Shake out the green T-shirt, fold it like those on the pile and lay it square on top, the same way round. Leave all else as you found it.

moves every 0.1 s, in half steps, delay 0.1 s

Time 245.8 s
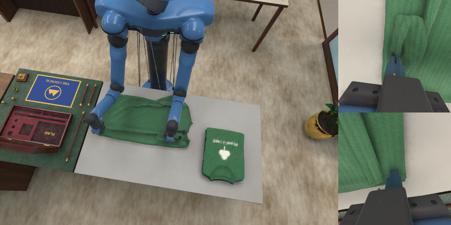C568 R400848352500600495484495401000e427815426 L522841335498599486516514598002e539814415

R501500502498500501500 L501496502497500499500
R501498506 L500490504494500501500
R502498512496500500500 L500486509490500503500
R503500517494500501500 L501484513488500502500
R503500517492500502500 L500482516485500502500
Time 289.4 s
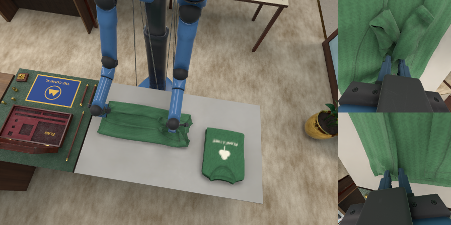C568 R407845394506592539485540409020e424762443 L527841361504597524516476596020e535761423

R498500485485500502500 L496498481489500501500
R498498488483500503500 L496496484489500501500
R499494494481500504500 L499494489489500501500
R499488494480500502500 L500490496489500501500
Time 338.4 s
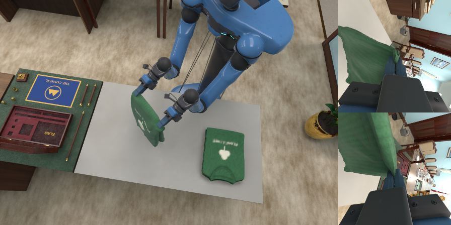C568 R473748373434558451454418465006e525783442 L508749328435557450454418466007e568788380

B492510574
B491511577
B491511579
B491511579
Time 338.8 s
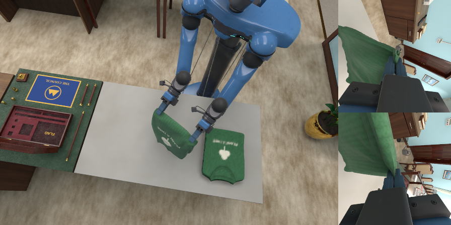C568 R506748345448558437463418455006e540783425 L550749309448557437464418456007e596788374

B491510579
B491510577
B492510575
B493510571
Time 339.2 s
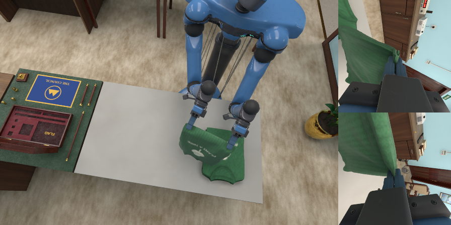C568 R551748324466558426477418447006e565783408 L603748302467557425477418448007e634788377

B493509566
B493508560
B494508554
B495507547
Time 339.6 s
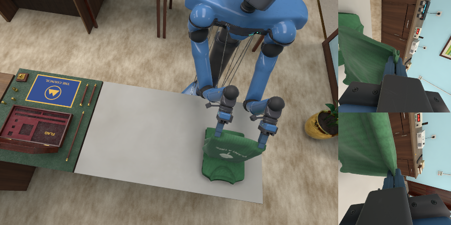C568 R586748317481558420487418444006e583783402 L641748305482557420487418445007e657788385

B496505539
B497504530
B498503521
B499502513
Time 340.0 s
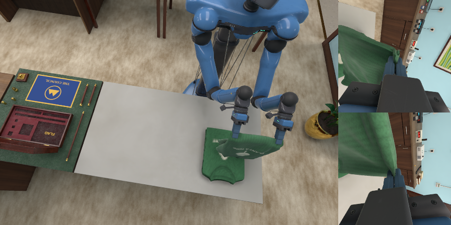C568 R604748316489557419493418443006e592783400 L660748309490557418493418444007e667788390

hold
hold
hold
hold
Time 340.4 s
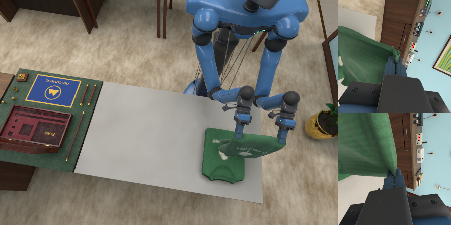C568 R605748316490558419493418443006e593783400 L661748310490557418493418443007e668788391

hold
hold
hold
hold
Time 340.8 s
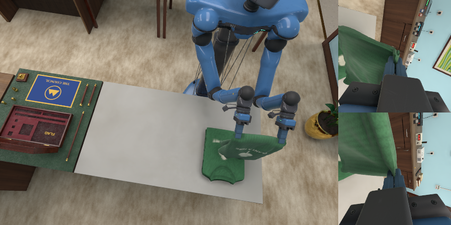C568 R605748316490557419493418443006e593783400 L661748310490557418493418444007e668788391

hold
hold
hold
hold
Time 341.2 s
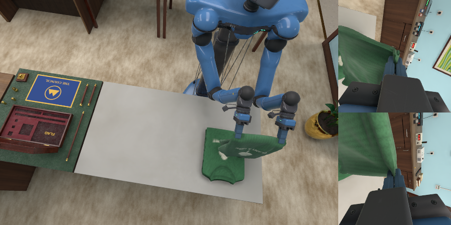C568 R605748316490558419493418443006e593783400 L661748310490557418493418444007e668788390

hold
hold
hold
hold
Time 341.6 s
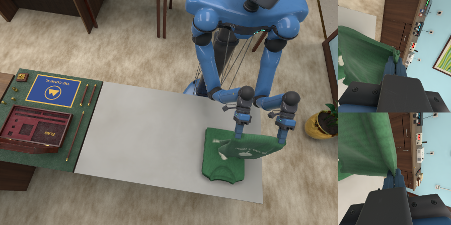C568 R605748316490558419493418443006e593783400 L661748310490557418493418444007e668788391

hold
R495498496 L495498496
R491498489 L491498489
R485498481498500501500 L485498481498500501500
R479498475 L480498472
